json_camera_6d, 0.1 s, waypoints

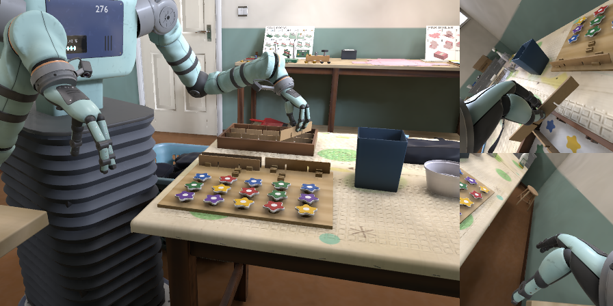R -218 6 579, 0 95 32, 77 21 -61, 81, tips 13 -10 103, 18 89 104, 3 89 105. L 196 -75 1087, 5 95 30, -75 -16 64, 0, tips 12 -35 104, 18 -45 105, 2 -45 105. Base. Camera 364, 0 -95 -32
{"right": {"position": [-0.218, 0.006, 0.579], "rotation": [0.640, -0.250, 0.726, 0.768, 0.208, -0.606], "gripper": 0.081, "thumb": [0.013, -0.010, 0.103], "index": [0.018, 0.089, 0.104], "middle": [0.003, 0.089, 0.105]}, "left": {"position": [0.196, -0.075, 1.087], "rotation": [-0.662, 0.251, -0.706, -0.748, -0.164, 0.643], "gripper": 0.000, "thumb": [0.012, -0.035, 0.104], "index": [0.018, -0.045, 0.105], "middle": [0.002, -0.045, 0.105]}, "base": [0.000, 0.000, 0.000]}

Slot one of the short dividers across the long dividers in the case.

{"right": {"position": [-0.218, 0.007, 0.578], "rotation": [0.640, -0.251, 0.726, 0.769, 0.207, -0.606], "gripper": 0.081, "thumb": [0.013, -0.010, 0.103], "index": [0.018, 0.089, 0.104], "middle": [0.003, 0.089, 0.105]}, "left": {"position": [0.204, -0.089, 1.130], "rotation": [-0.423, 0.297, -0.856, -0.904, -0.076, 0.420], "gripper": 0.000, "thumb": [0.014, -0.055, 0.095], "index": [0.017, -0.033, 0.100], "middle": [0.004, -0.039, 0.101]}, "base": [0.000, 0.000, 0.000]}
